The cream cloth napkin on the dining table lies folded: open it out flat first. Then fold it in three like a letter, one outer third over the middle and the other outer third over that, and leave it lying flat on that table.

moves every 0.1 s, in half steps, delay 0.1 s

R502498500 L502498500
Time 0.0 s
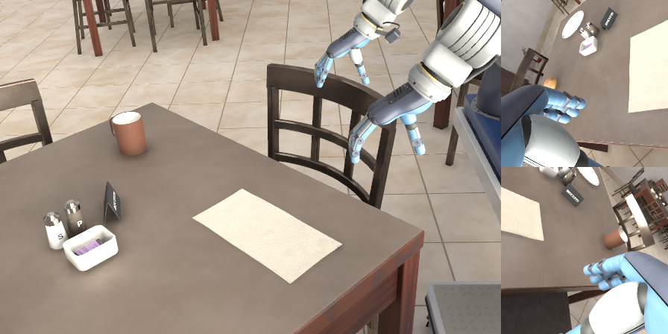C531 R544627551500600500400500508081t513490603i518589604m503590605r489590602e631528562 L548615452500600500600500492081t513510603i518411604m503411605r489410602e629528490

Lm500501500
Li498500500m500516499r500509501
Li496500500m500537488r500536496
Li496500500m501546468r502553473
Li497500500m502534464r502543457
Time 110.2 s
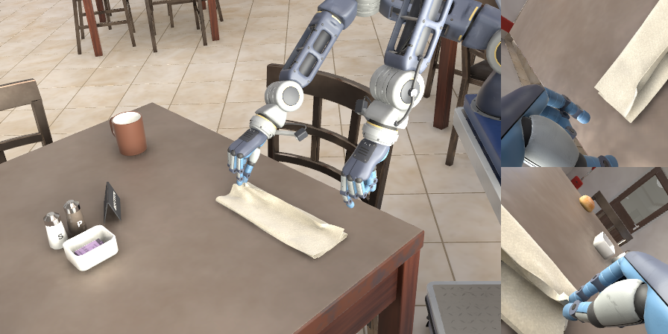C531 R484675532476595479430468436000t512533606i514544606m506537554r492536548e564591600 L544657485513599510578483561028t513489604i513432605m505464562r491467555e598539516

R506508503496500502500
R502502502
hold
R502498500
hold
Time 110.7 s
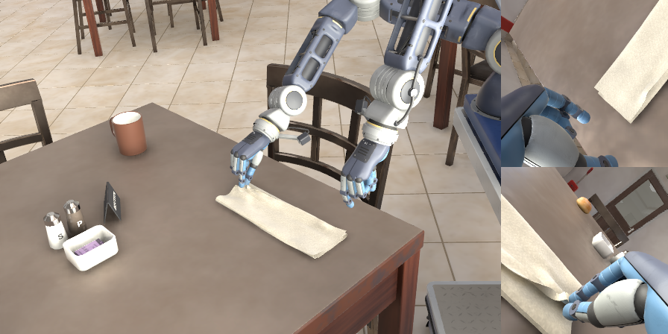C531 R485677533475594477430466437000t512533606i514544606m506537554r492536548e565595604 L544657485513599510578483561028t513489604i513432605m505464562r491467555e598539516

hold
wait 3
R502500504502500500500
R505502507504500498500
R505502505
hold
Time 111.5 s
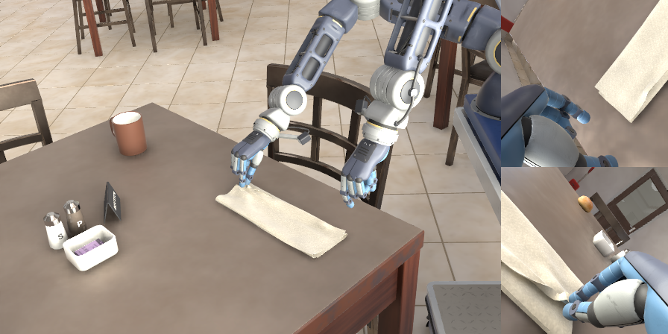C531 R485677534475594478430467437000t512533606i514544606m506537554r492536548e565594603 L544657485513599510578483561028t513489604i513432605m505464562r491467555e598539516

hold
hold
R502498498503500496500t501509497i501492497r500500501
R501498496509500491500t501500499i500502500m500499503r500499503
R499496492512500486500t501489499i499512500m500500505r500498506
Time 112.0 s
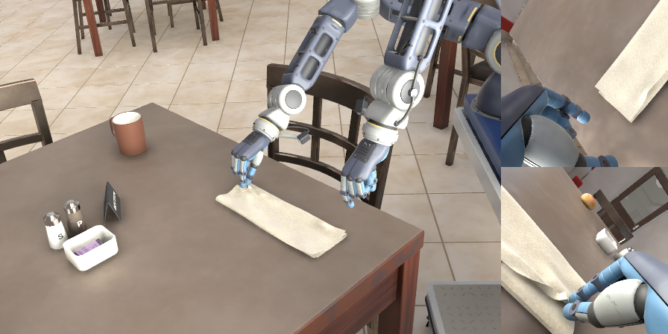C531 R486678534478596480429470436000t512533606i514544606m506537555r492536549e565593603 L544657485513599510578483561028t513489604i513432605m505464562r491467555e598539516

R497494488516500482500t501485499i499516500m500500505r500498506
R494492485520500479500i499514499m500500502
R496492482521500477500m500500502r500500502
R496494486521500477500
R497496490522500479500i500501500m500500503
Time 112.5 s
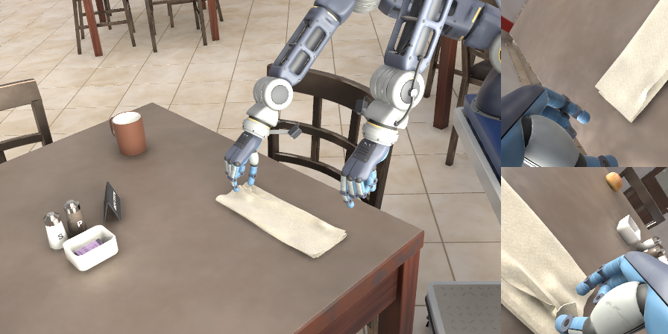C531 R485677531497600497426495433018t513518604i513560605m506537560r492534555e562586588 L544657485513599510578483561028t513489604i513432605m505464562r491467555e598539516

R499498492520500479500
R501496496516500482500
R502498500511500489500
hold
hold
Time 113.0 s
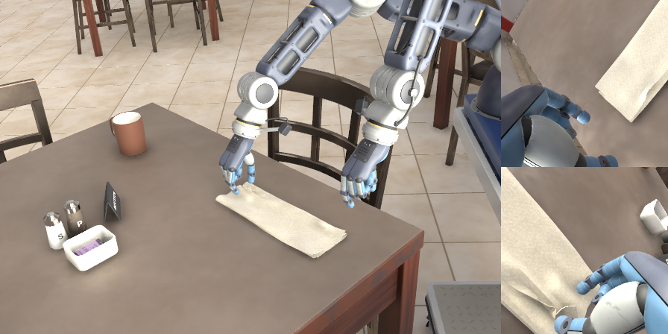C531 R485677530512599511427516434019t513518604i513561605m506537563r492534555e559585576 L544657485513599510578483561028t513489604i513432605m505464562r491467555e598539516

R506500499503500496500
R510502499507500491500
R513504504505500493500
R512502515
R508500519
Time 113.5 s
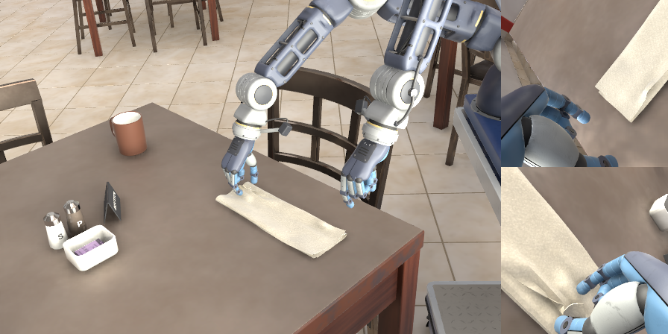C531 R487678531516598514428522434019t513518604i513561605m506537563r492534555e559585575 L544657485513599510578483561028t513489604i513432605m505464562r491467555e598539516

R509500521
R511498521
R509498521
R509498521
R509498521
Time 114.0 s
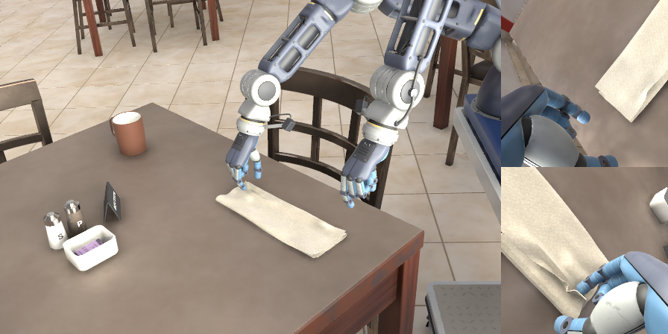C531 R489678537516598514428522434019t513518604i513561605m506537563r492534555e560584579 L544657485513599510578483561028t513489604i513432605m505464562r491467555e598539516

R509498523
R509498523
R509496523
R509492523
R508480519
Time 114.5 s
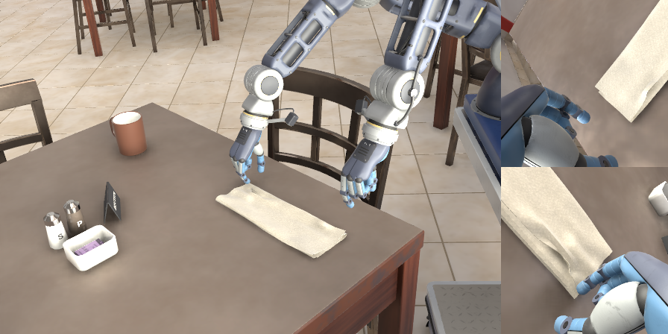C531 R491678543516598514428522434019t513518604i513561605m506537563r492534555e562582584 L544657485513599510578483561028t513489604i513432605m505464562r491467555e598539516

R510466519
R517454526
R523448537500500502500
R528446549497500504500
R533446556493500507500
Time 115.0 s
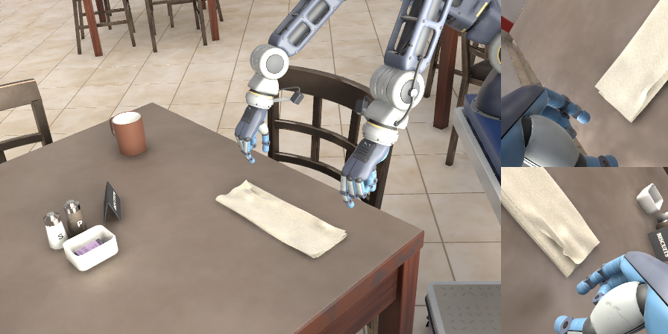C531 R495667552515598514427520434019t513518604i513561605m506537563r492534555e568574589 L544657485513599510578483561028t513489604i513432605m505464562r491467555e598539516

R535454556491500509500e553472568
R532466548491500511500
R525478539493500509500
R518484528493500505500
R510492515496500502500
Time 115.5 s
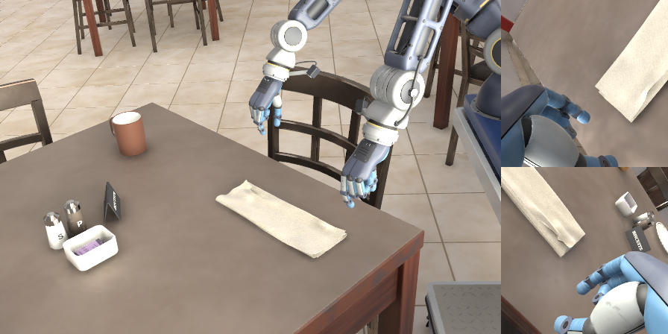C531 R502658564506600507426509433019t513518604i513561605m506537563r492534555e581567605 L544657485513599510578483561028t513489604i513432605m505464562r491467555e598539516

hold
hold
R502498500
Rt499497501i500504501m499500503r500500501
Rt499489501i501513502m499504518r500499511
Rt500479500i502518501m498522536r499506531
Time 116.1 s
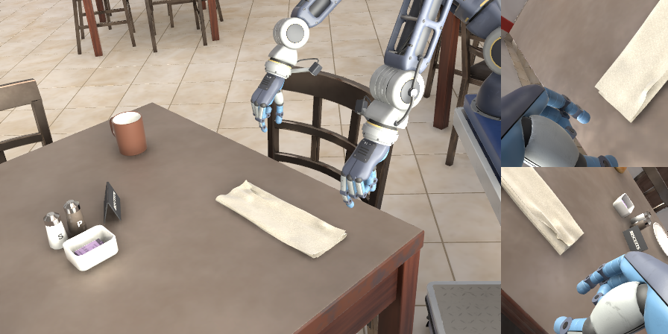C531 R503657566506600506426508433020t513517605i513562605m505537563r492534556e583567608 L544657485513599510578483561028t513489604i513432605m505464562r491467555e598539516

Rt500477498i504520499m498544537r497537544
Rt500482498i504515498m498546522r498552534
Ri503509498m501528505r499543514
Rm501514499r500524500
Rr500511498
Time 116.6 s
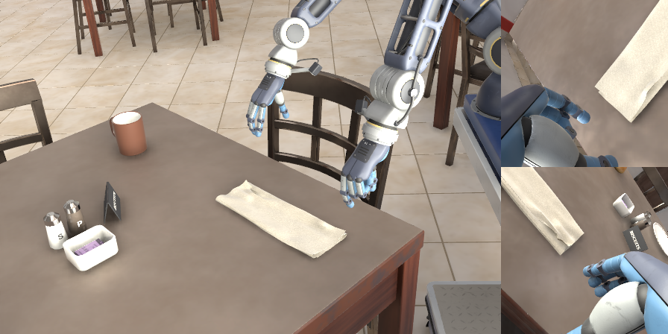C531 R503657566506600506426508433081t512490603i518588605m503585605r489582604e583567608 L544657485513599510578483561028t513489604i513432605m505464562r491467555e598539516

Rm500504500
R501498496
R500498486500500498500
R499502474499500496500
R495506458499500494500
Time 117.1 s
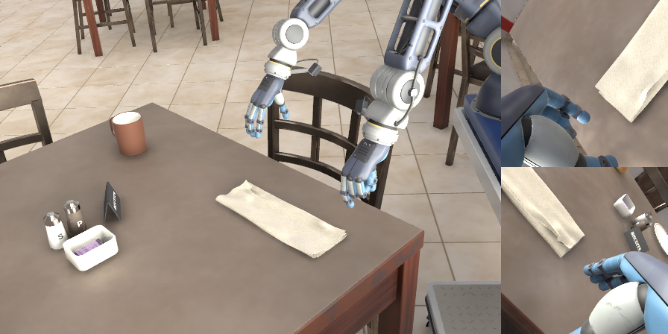C531 R503658564507600506426509433081t512489603i518589604m503590605r489590602e582567607 L544657485513599510578483561028t513489604i513432605m505464562r491467555e598539516

R491510445499500492500
R485518433499502492500
R480528426499502492500
R476538424501500494500
R473544433501500496500
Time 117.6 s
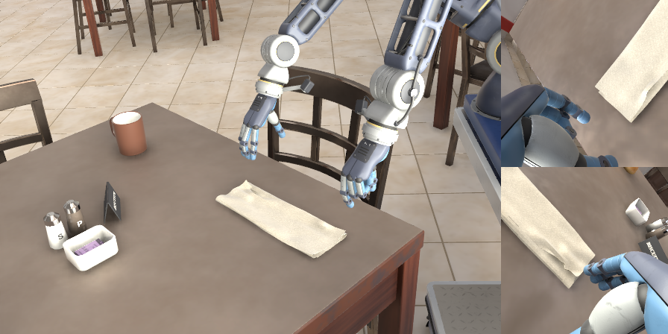C531 R500662549514599504426513434081t512489603i518589604m503590605r489590602e573570596 L544657485513599510578483561028t513489604i513432605m505464562r491467555e598539516

R473544449
R480542470
R495534491
R507526505
R512516513
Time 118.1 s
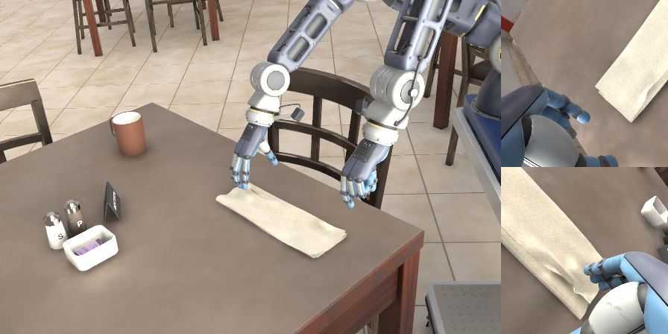C531 R494675537516599505427515434081t512489603i518589604m503590605r489590602e564580586 L544657485513599510578483561028t513489604i513432605m505464562r491467555e598539516

R514508514
R512502513
R511502511
R511502509
R507502509
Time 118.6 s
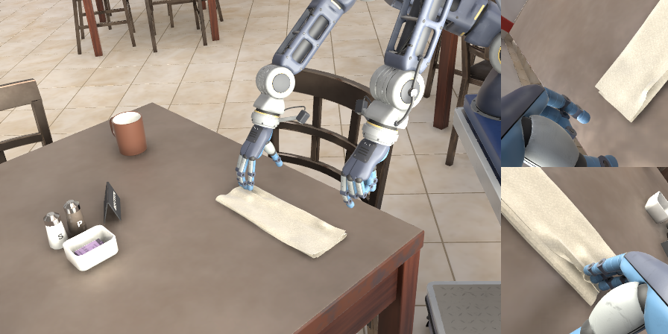C531 R497677540516599505427515434081t512489603i518589604m503590605r489590602e564579588 L544657485513599510578483561028t513489604i513432605m505464562r491467555e598539516

R505506505
R504506501
hold
R502500500
hold
R502500500
hold
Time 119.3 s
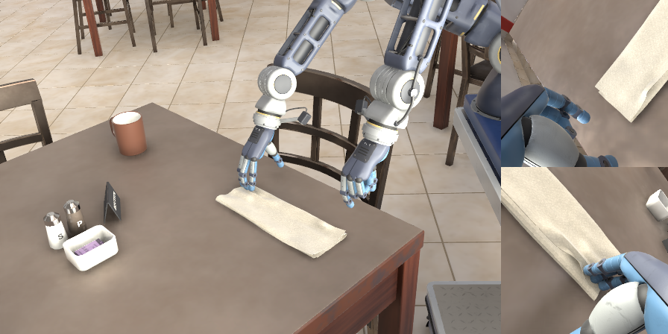C531 R498679542515599505427515434081t512489603i518589604m503590605r489590602e565580589 L544657485513599510578483561028t513489604i513432605m505464562r491467555e598539516

Rm500500501
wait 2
R502496500
R504488499
R504478501m500499500
R503468506
R505460511m500500499
R511456521
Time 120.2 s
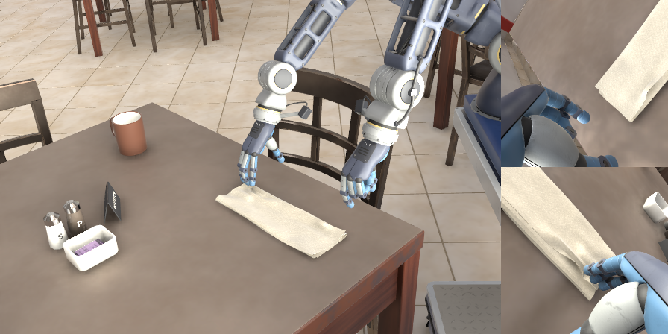C531 R498676542516599505427515434081t512489603i518589604m503589606r489590602e566577590 L544657485513599510578483561028t513489604i513432605m505464562r491467555e598539516

R515450536
R518446550
R524446561
R527454567
R524466563
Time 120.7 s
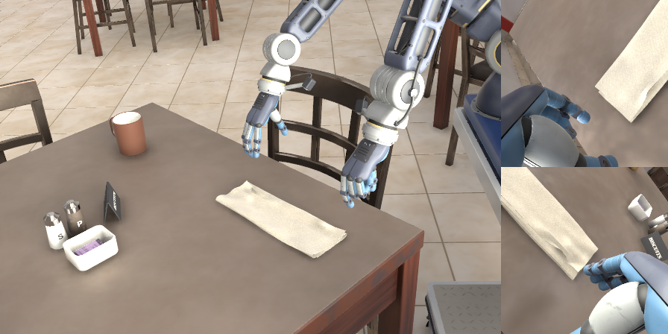C531 R501663552516599505427515434081t512489603i518589604m503590605r489590602e575569599 L544657485513599510578483561028t513489604i513432605m505464562r491467555e598539516

R521476554e532496542
R517484540e525500535
R512492529e515500520
R506496513
hold
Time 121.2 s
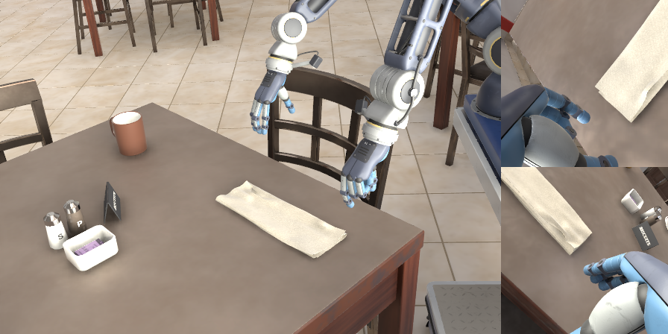C531 R507656566516599505427515434081t512489603i518589604m503590605r489590602e583566608 L544657485513599510578483561028t513489604i513432605m505464562r491467555e598539516

hold
hold
hold
hold
hold
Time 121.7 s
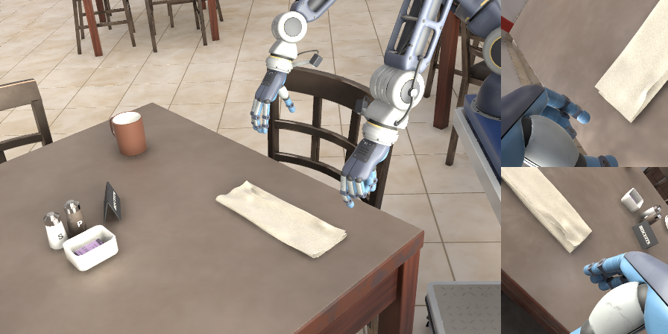C531 R507656567516599505427515434081t512489603i518589604m503590605r489590602e584566608 L544657485513599510578483561028t513489604i513432605m505464562r491467555e598539516

hold
hold
hold
hold
hold
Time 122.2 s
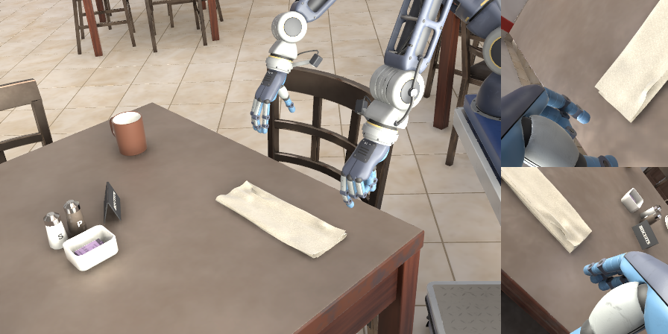C531 R507656567516599505427515434081t512489603i518589604m503590605r489590602e584566608 L544657485513599510578483561028t513489604i513432605m505464562r491467555e598539516

done
